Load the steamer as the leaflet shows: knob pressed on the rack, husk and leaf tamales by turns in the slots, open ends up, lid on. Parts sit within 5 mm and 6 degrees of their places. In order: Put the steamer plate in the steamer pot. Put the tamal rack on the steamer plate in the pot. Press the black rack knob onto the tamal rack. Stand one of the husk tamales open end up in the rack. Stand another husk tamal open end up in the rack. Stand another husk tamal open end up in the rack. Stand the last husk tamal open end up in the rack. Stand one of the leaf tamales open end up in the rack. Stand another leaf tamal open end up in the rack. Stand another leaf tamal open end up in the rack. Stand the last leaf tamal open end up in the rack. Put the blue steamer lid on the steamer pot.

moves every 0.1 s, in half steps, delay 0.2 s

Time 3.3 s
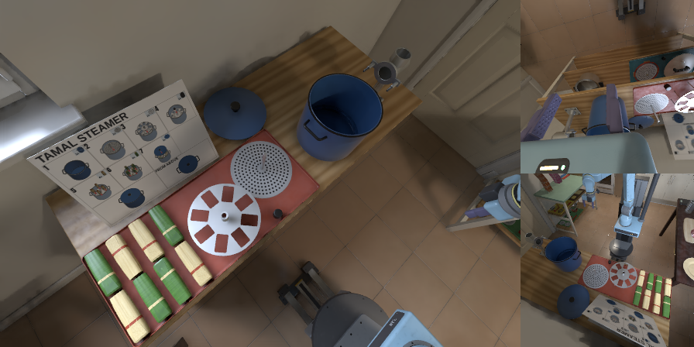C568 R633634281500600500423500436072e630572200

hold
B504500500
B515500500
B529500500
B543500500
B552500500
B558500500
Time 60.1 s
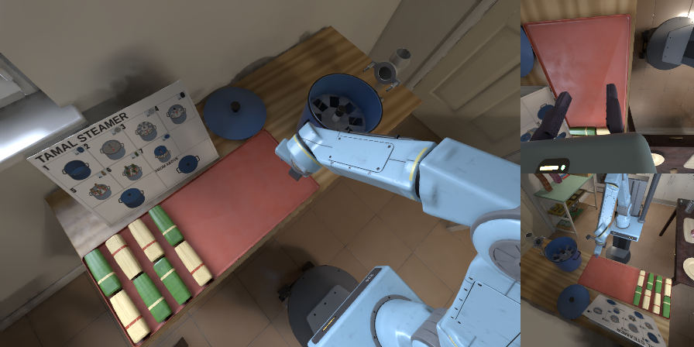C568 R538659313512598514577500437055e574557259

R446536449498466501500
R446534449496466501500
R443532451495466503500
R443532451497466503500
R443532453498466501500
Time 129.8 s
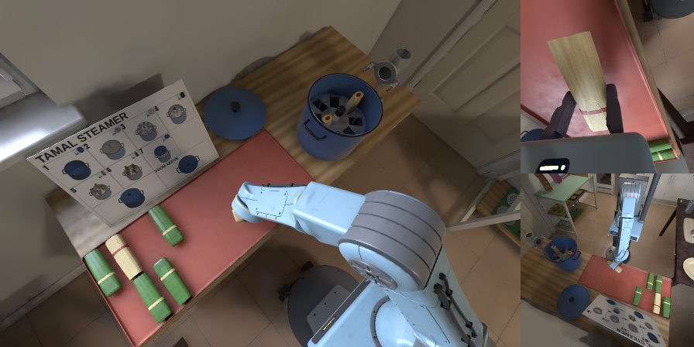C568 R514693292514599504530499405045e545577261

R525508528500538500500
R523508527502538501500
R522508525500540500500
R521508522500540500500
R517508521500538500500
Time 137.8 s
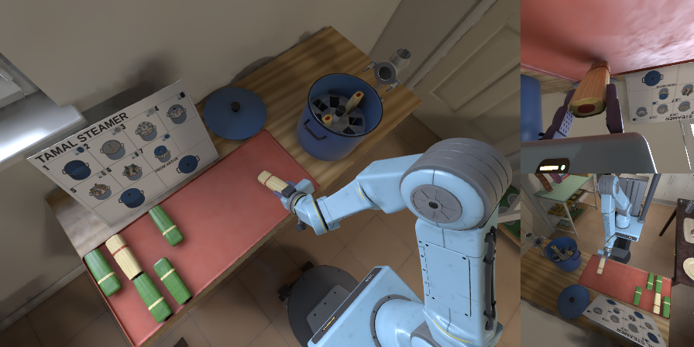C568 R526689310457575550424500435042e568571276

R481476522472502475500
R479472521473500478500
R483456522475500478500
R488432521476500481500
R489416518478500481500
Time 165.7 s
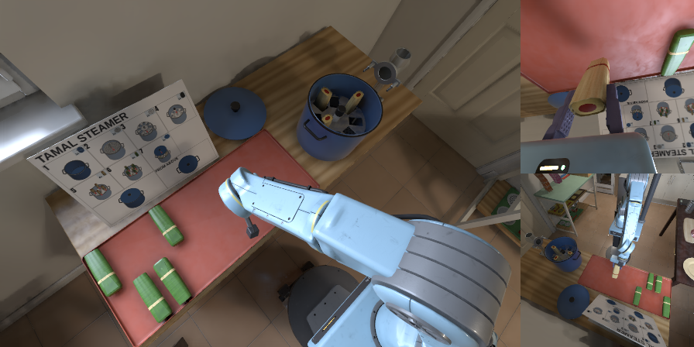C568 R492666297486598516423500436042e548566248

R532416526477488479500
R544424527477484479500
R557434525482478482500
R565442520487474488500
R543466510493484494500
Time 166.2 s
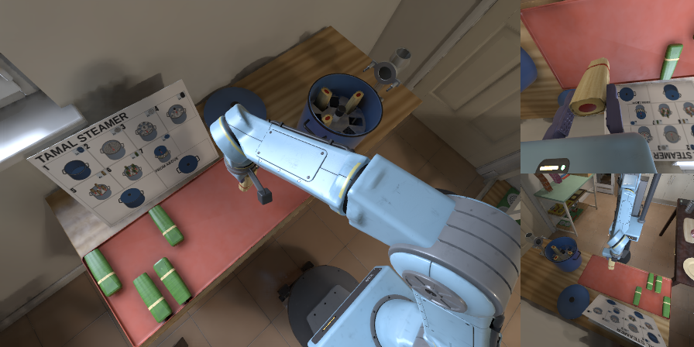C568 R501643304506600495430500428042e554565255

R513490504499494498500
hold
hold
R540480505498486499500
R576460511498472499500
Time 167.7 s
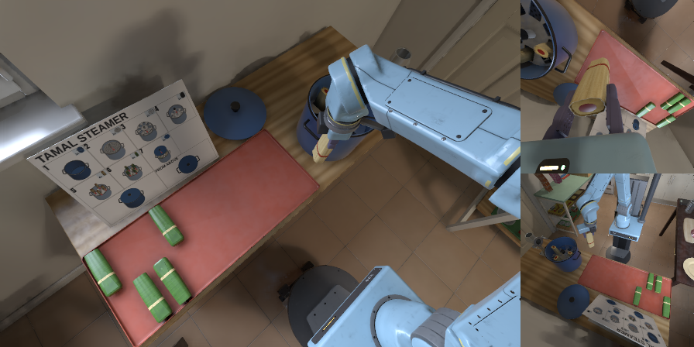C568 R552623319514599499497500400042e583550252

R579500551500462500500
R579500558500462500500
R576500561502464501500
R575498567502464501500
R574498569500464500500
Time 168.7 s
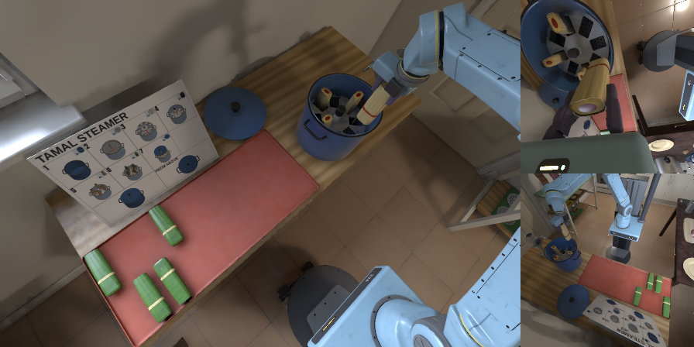C568 R594625354512599508562499421042e600558271

R511564513
R503548503
R499522498
hold
hold
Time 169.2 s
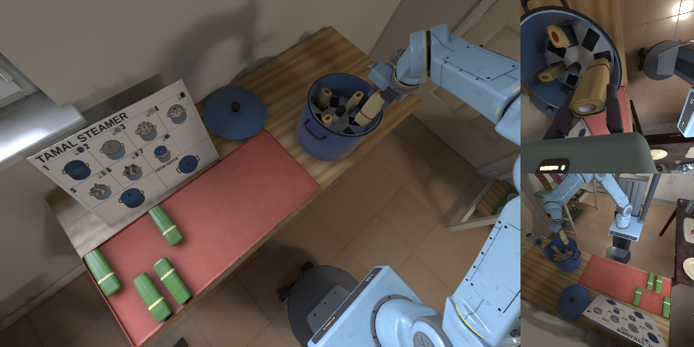C568 R598639358511599509564500423042e602562277

hold
R498506499500502500500
R498516499498504499500
R498532499498508499500
R498544499498510499500
R498548499498512499500
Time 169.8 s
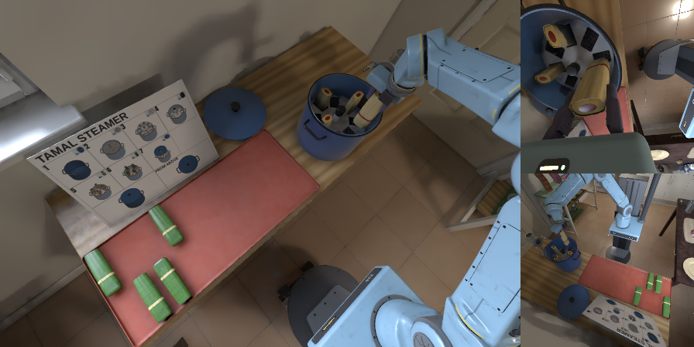C568 R598641358512599508563499423042e602563278

R498544499498512499500
R498532499498508499500
R500522500498504499500
R500510500
hold
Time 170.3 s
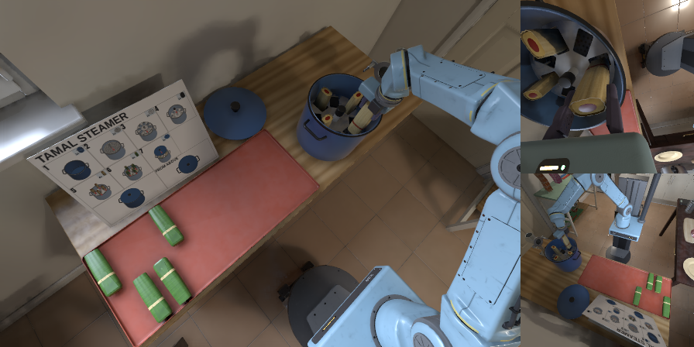C568 R597653358513599505555497417042e600567283

hold
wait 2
R499500502
R499502502
R498504501
R497506503
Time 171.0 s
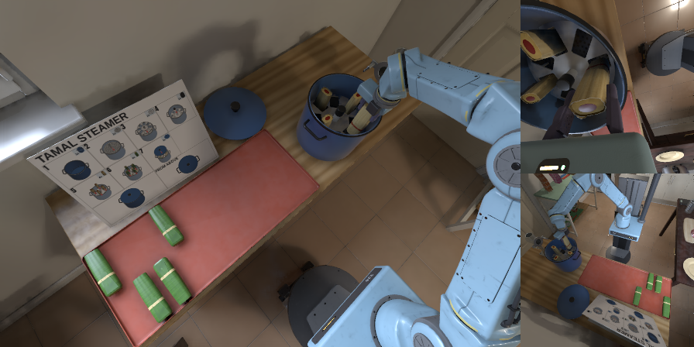C568 R597654358513599504555497416042e600568283

R497508503
R499510502
R501510498
R501510498
R500510500
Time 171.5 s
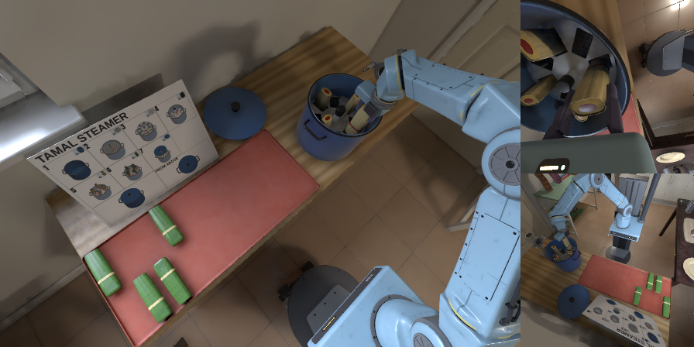C568 R597656359513599504555497417042e600569284

R500510500501500502500
R501512498
R501510498
R500510500
R500512500
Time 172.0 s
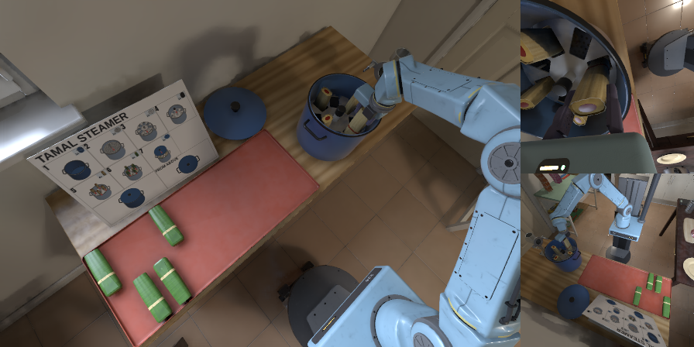C568 R597659358512599505555498416042e600569285

R500512500
R500510500
R500510500
R500510500
R500510500
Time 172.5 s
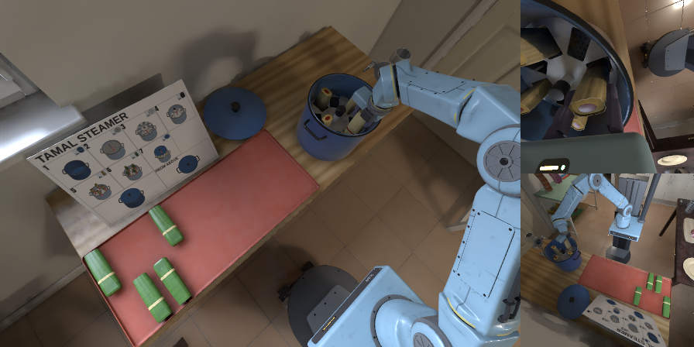C568 R597662358512599505555498416042e600570286

R501510498
R501510498
R500510500
R500510500
R500510500
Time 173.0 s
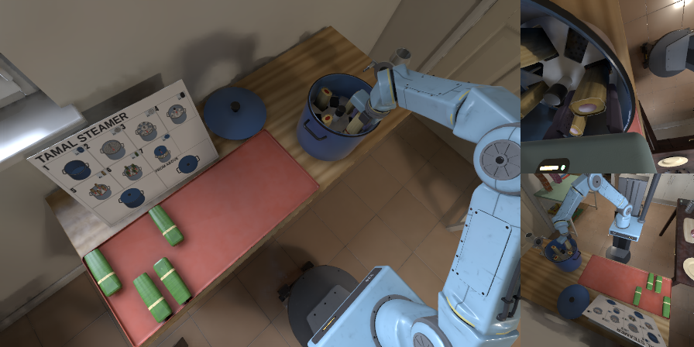C568 R597666358512599505555498416042e600572287

R500510500
R500510500
R500510500
R500510500502500501500
R500510500
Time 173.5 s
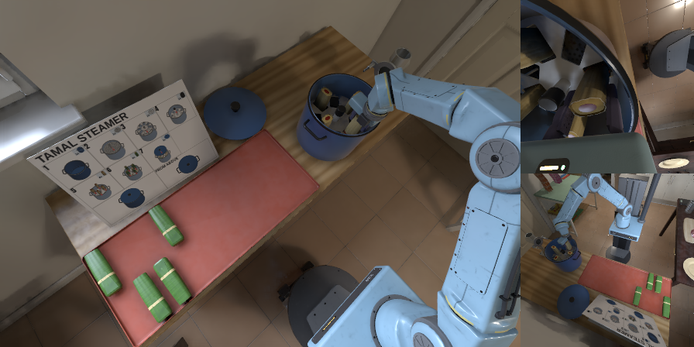C568 R597668358512599505555498416042e600573288

R500510500
R500510500
R500512500
R500510500
R500508500
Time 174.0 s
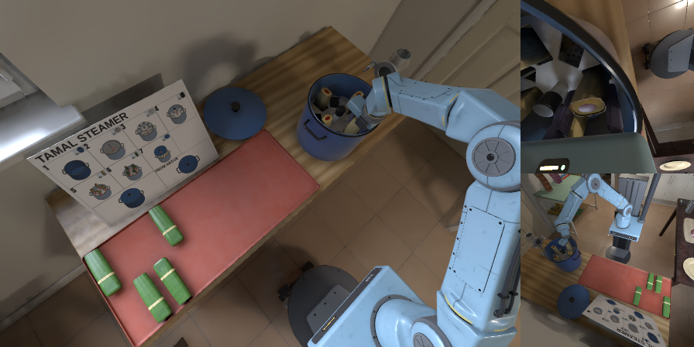C568 R597672358512599506555498416042e600574289

R500500500
hold
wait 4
R500500500500500500514
R500500500500500500508
hold
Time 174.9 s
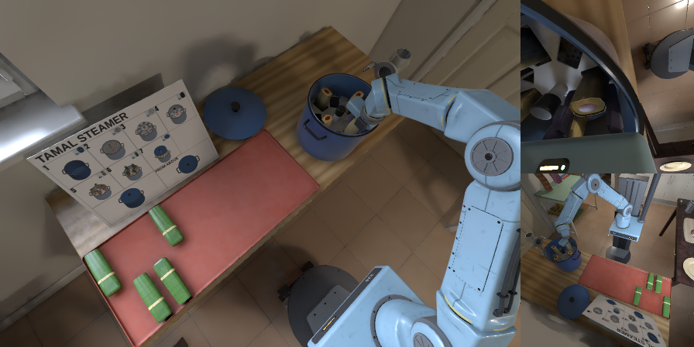C568 R597672358512599506555498416042e600574289

hold
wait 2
R501492498
R501482496
R501466496
R501454498
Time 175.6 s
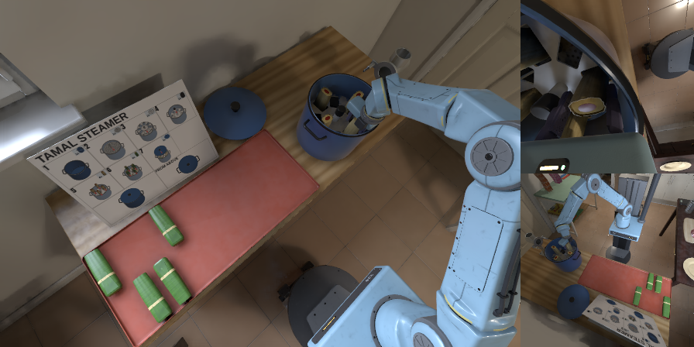C568 R597671358512599506555498416050e600573288

R500448500
R500450500
R500462500
R500476500
R500490500
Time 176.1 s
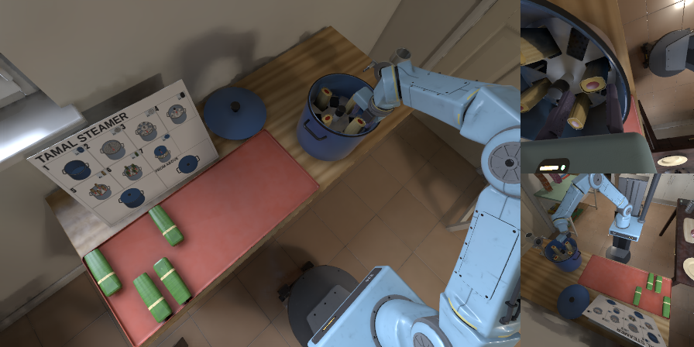C568 R597660357512599506555498416050e601569284

hold
hold
hold
R490496493500496500500
R474490480500490500506
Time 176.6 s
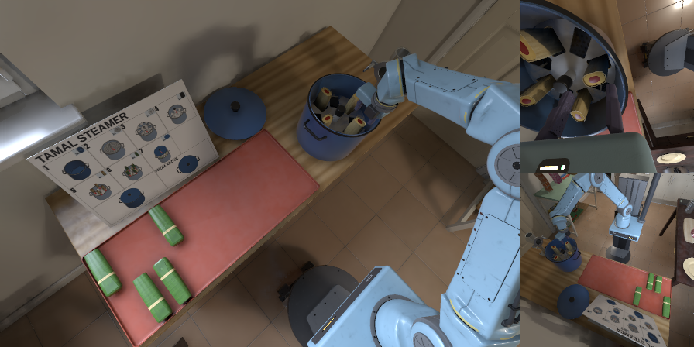C568 R597657357512599506555498416050e601568283

R453484466502484501500
R440480456502478501500
R435482450500476500500
R433482450499474502500
R433486450499474502500
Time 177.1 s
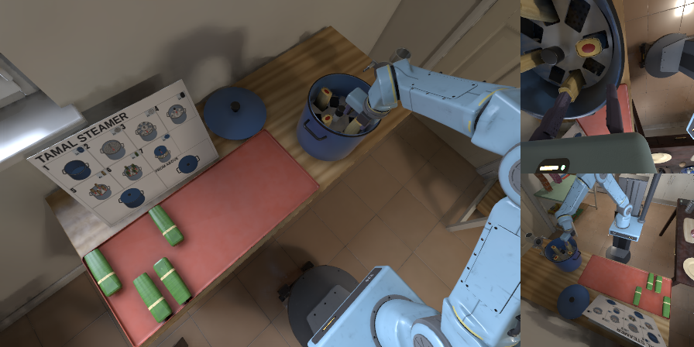C568 R586653349510599508566499425056e598563278

R429488449500474500500
R429492451500474500500
R429496451500474500500
R432500454502474499500
R428506455502474499500
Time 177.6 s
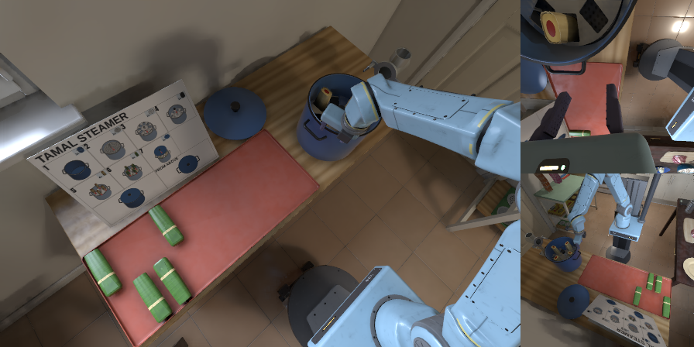C568 R567650336508599511582500443056e593557268

R429514457502476499500
R428520459502476499500
R430526461502476499500
R428532461502476499500
R429536463504476499500
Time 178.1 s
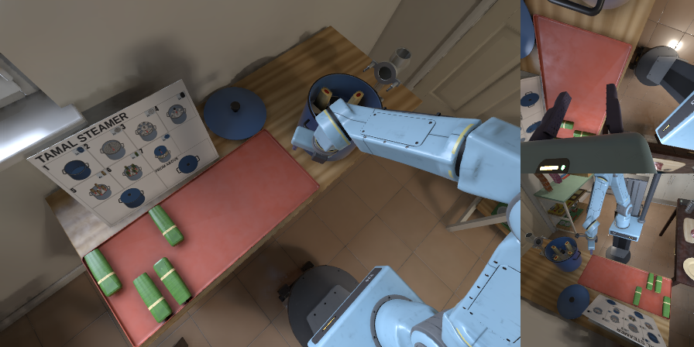C568 R548653324506599515594499465056e586555264

R429540463504478499500
R432540468504478499500
R430540470504478501500
R428536469506478502500
R428534469506476500500
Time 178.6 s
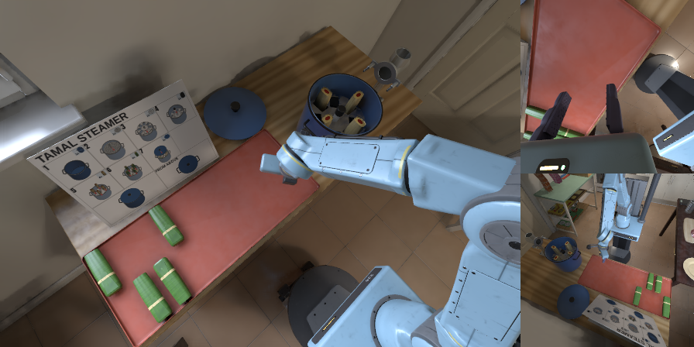C568 R529664314504598519599499486056e575559264

R425534471506476500500
R427536473506478502500
R424536474506478502500
R424534476506478502500
R422534476506478502500
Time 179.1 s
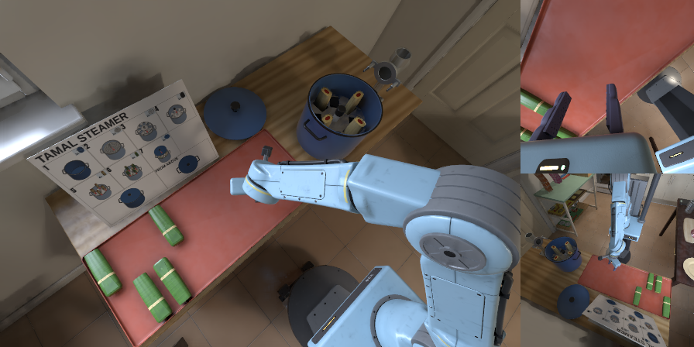C568 R507674306498597525600500509056e558568264

R425534477504478501500
R424534476504476501500
R421534478506476502500
R419532477506478502500
R421532480504478501500
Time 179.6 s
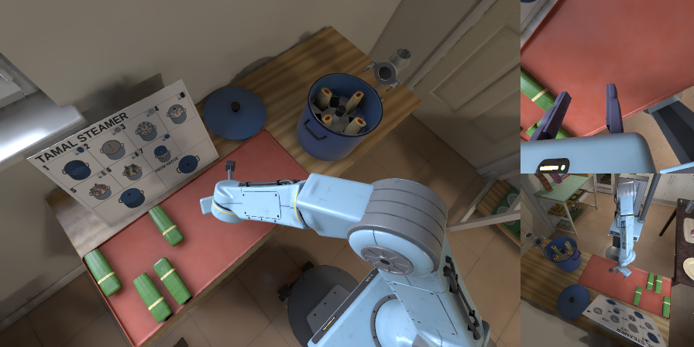C568 R486684299491595529595500530056e544578263

R419530479503478503500
R421528480503478503500
R421524480504478501500
R416524480502476501500
R416520480501476502500
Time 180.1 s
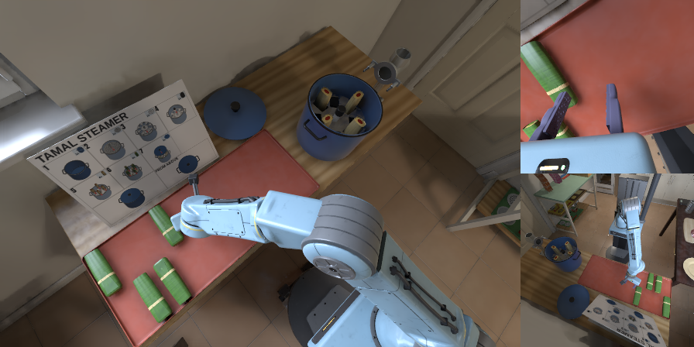C568 R464692294484594529587499549056e532592262

R422516482501478502500
R436512484501484502500
R457508490500488500500
R478504496
hold
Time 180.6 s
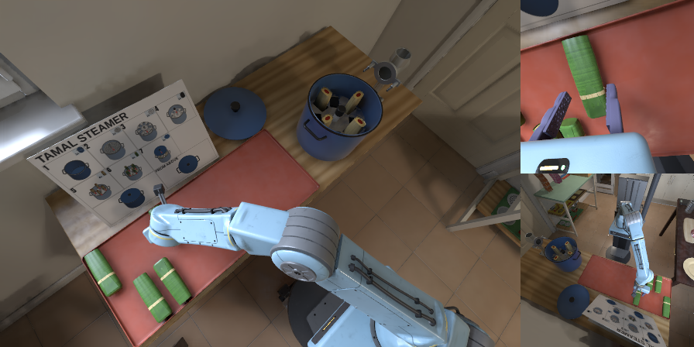C568 R446696289479594527578499563056e525604261

hold
hold
R499504502
R497512503
R497524503
R496534505
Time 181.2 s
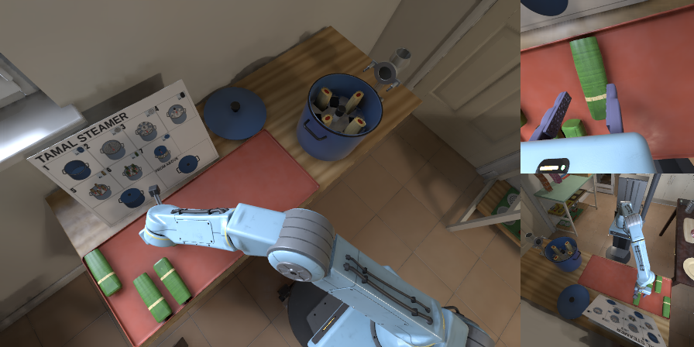C568 R444696289479594526577499564056e524607261

R495538503
R496536499
R497526497
R496514499
R496506499
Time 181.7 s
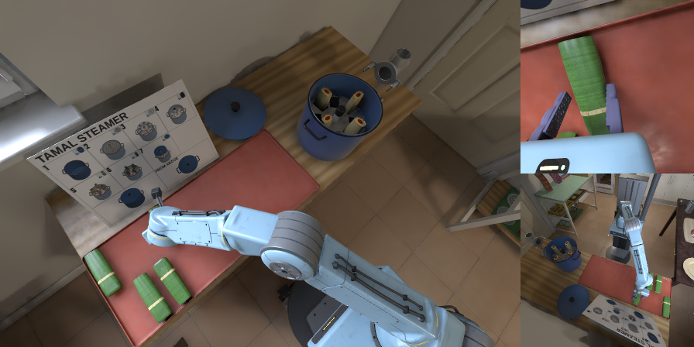C568 R443706290479594526577499564056e521615261

R499502498
hold
hold
R500500500500500500460
R500500500500500500460
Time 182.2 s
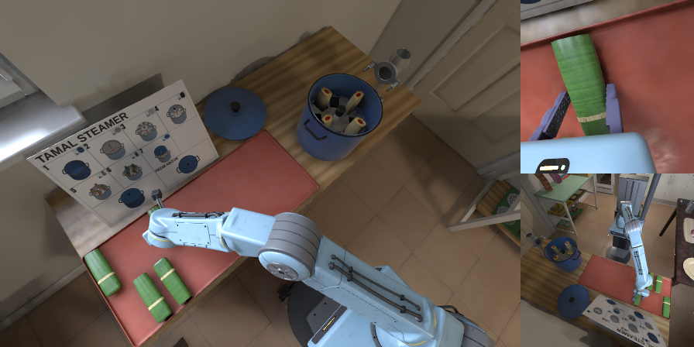C568 R443707290479594526577499564056e521616261

R500500500500500500460
R500500500500500500460
R500500500500500500490
R500500500500500500490
R500500500500500500490
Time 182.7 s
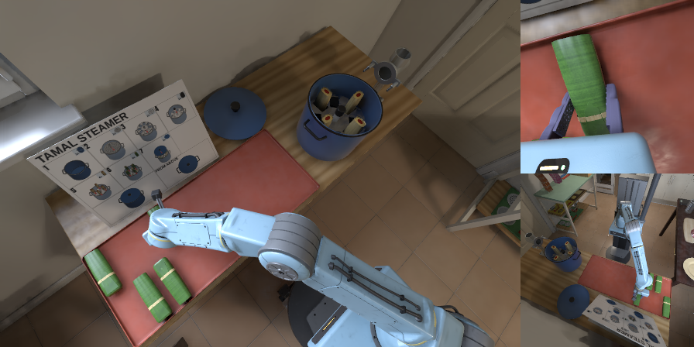C568 R443707289479594526577499564045e521616261

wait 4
R502480501
R502460501
R508444502499506502500
R520442504500512500500
R541454509500522500500
R557474512500534500500
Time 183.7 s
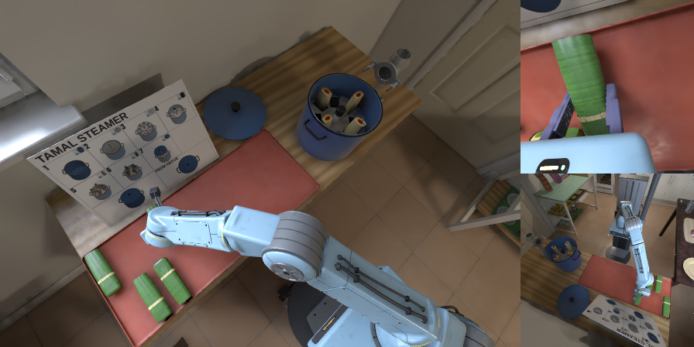C568 R443700290479594527578500563045e523610261

R565488514500538500500
R566490510500538500500
R568492511500540500500
R565494512500540500500
R561496511501538498500
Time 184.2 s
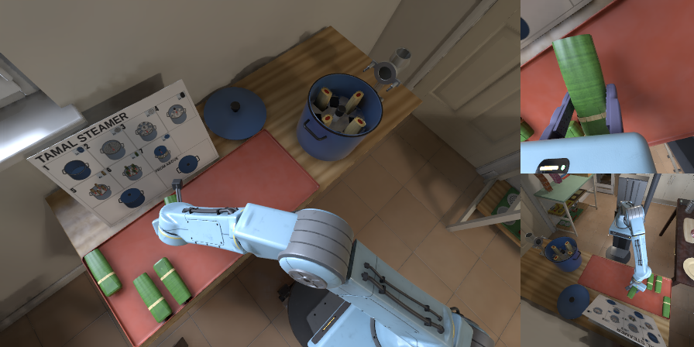C568 R458693293487594532593500538045e528596258

R561498511501538498500
R559498511500538500500e506478485
R559498511500538500500
R556498508500538500500
R557500510500540500500
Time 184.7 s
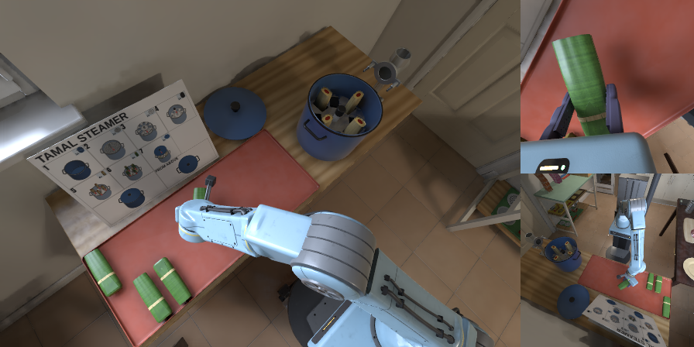C568 R477692296501594535600500499045e531587254

R554500509500538500500
R554498509500540500500
R552498508500538500500
R549500510500538500500
R547500509500540500500
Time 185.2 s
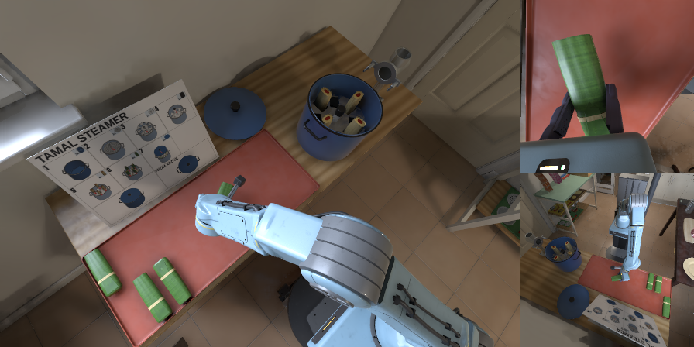C568 R490692298512594532594500465045e533584254

R545500509499538498500
R545498509499538498500
R543500508500538500500
R542502508502538501500
R542504508500540500500
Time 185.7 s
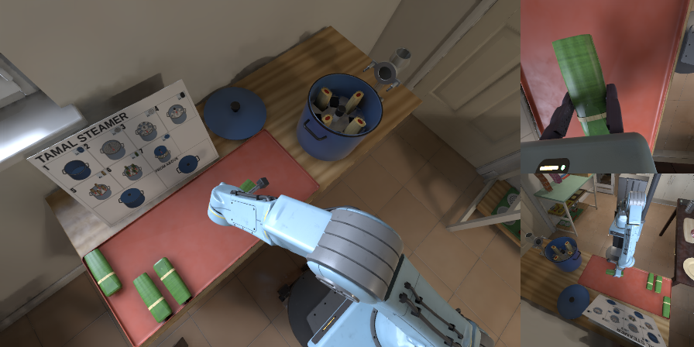C568 R503692301523594525575499434045e535583256

R535506508500538500500
R533508507500538500500
R531508507500538500500
R531508507500540500500
R527508508500538500500
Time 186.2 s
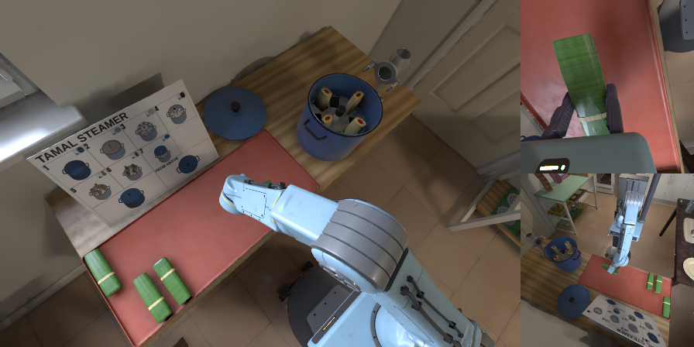C568 R513693302531594516547500412045e537583259

R525508507500538500500
R523506507500538500500
R521508508500538500500
R519510507500538500500
R517510507500540500500
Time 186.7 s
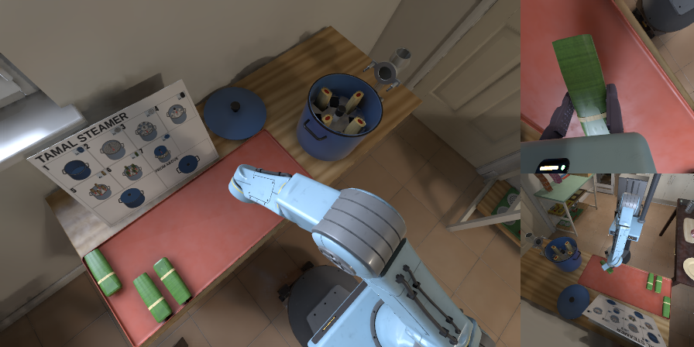C568 R521696305534594503508500400045e539586264

R515506506500540500500
R512506508500538500500
R510508507500538500500
R510510507500538500500
R507510506500538500500
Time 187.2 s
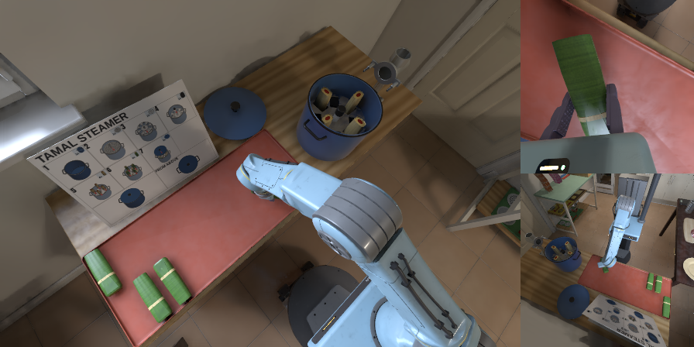C568 R525698306533594491475500403045e540588268

R503508505500538500500
R503508505500538500500
R502510507500538500500
R498512508500538500500
R496516505500534500500
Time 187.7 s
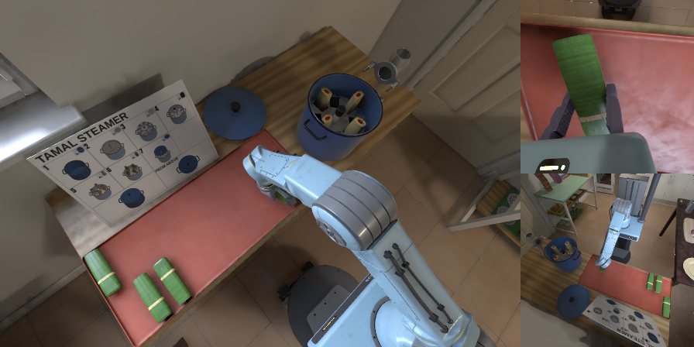C568 R527701308527594479439500420045e541592273

R499522502500522500500
R499526502500512500500
R499518502
hold
hold
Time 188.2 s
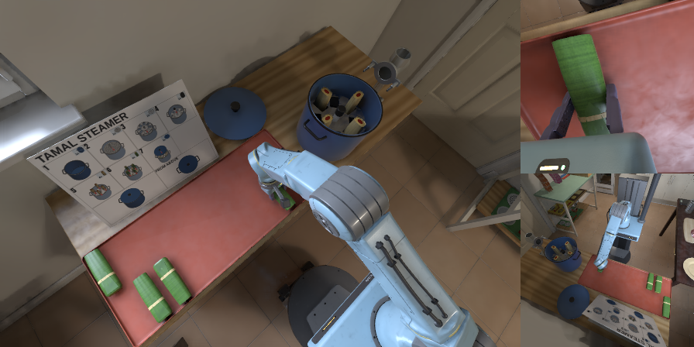C568 R526706309522594473423499436045e541597277

hold
R500500500500500500515
R500500500500500500512
hold
hold
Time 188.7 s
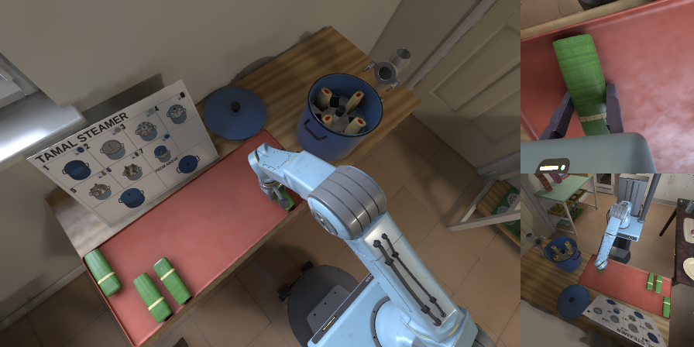C568 R526707309522594473423499436049e541597277

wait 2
R497500497504500501500
R495498495507500506500
R495496495513500512500
R501498498522500519500
R501500498527500522500
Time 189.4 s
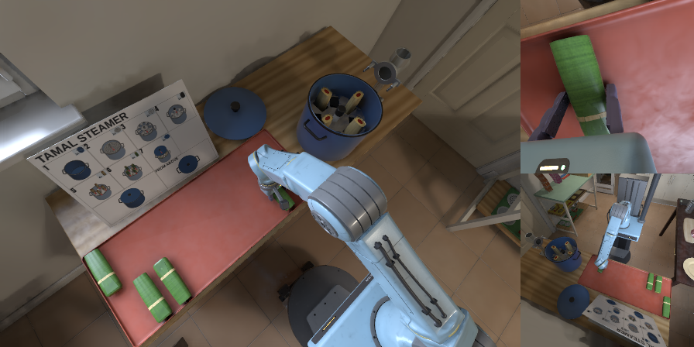C568 R526707309520595476423500436057e541595276

R503500497529500523500
R506500493527500522500
R507500491526500524500
R506498493528500525500
R508498494529500523500
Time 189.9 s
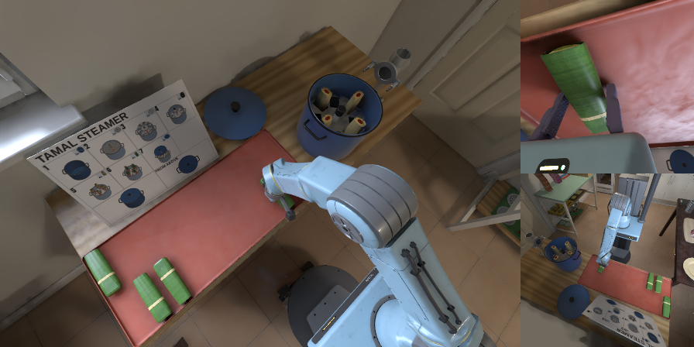C568 R526707307501600498424500436057e546585272

R509500490529500523500
R509500490528500525500
R508498492528500525500
R508498492529500523500e541512539
R507500491529500523500
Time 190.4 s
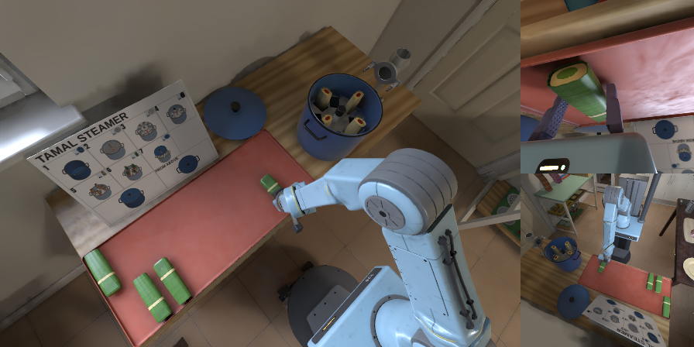C568 R528707305479595524424500435057e557580277

R505498495528500525500
R504498495526500524500
R504498495528500525500
R503500497528500525500
R501500498528500525500
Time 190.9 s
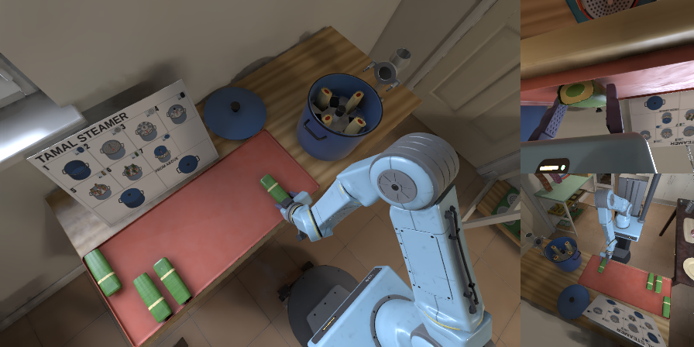C568 R530706303460579547424500436057e565586287

R500498500528500525500
R499498502529500523500
R499498502529500523500
R498498501528500525500
R499498502530500525500
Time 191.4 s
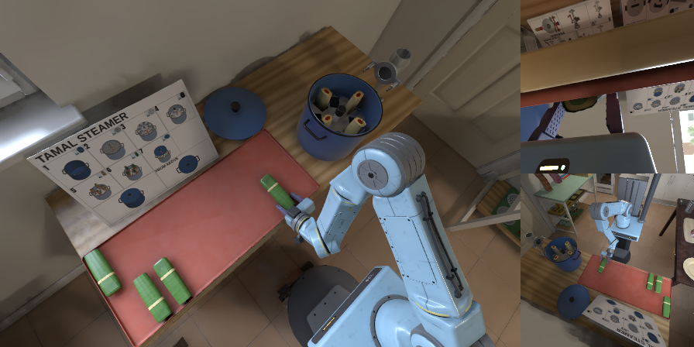C568 R531705302446554564423500436057e565601296

R501500504530500525500
R501500504527500522500
R503498505526500520500
R503498505520500516500
R505500504513500512500
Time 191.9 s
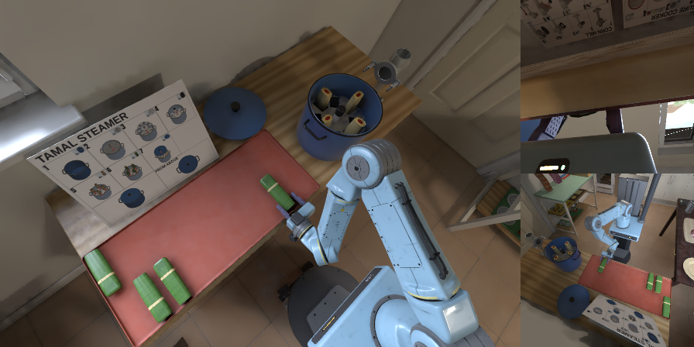C568 R531705303437520575424500435057e574628308

hold
hold
hold
R499500502500500500460
R499500502500500500460
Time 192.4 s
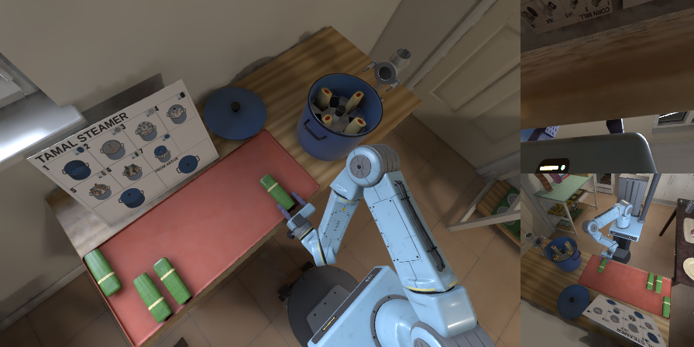C568 R531704303436509576424500435057e579634310

R500500500500500500460
R500500500500500500460
R500500500500500500490
R500500500500500500490
R500500500500500500490
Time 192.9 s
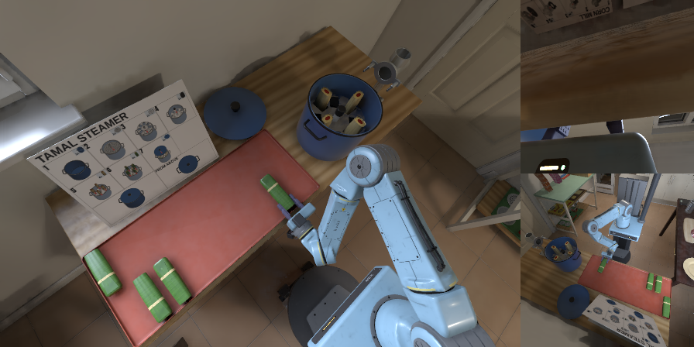C568 R531704304436509576424500435042e579634310

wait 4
R499494502495500496500
R497488503490500491500
R496478505483500485500
R496468507477500479500
R493466509473500478500
R491466510473500478500
